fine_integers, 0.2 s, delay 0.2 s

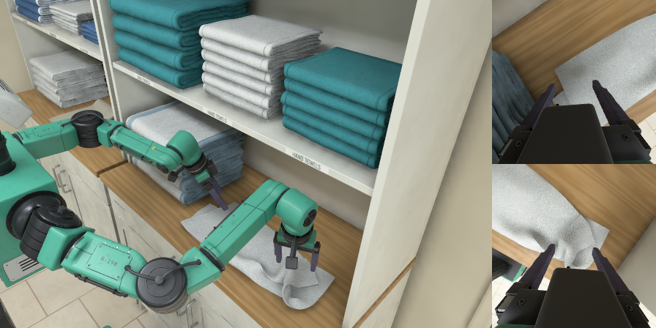R 512 -476 88, 25 13 -96, 46 -89 0, 75. L 557 -142 73, 39 -23 -89, -50 -87 0, 74. Camera -37 -865 810, 58 60 -55, 72 -69 0
51183,-47647,8757,-29556,-7216,-4198,7481,55704,-14176,7345,28444,-7607,6767,7400

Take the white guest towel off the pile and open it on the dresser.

52380,-48455,7960,-30744,-1847,-4799,6081,57287,-13894,6546,28580,-5681,7754,6146
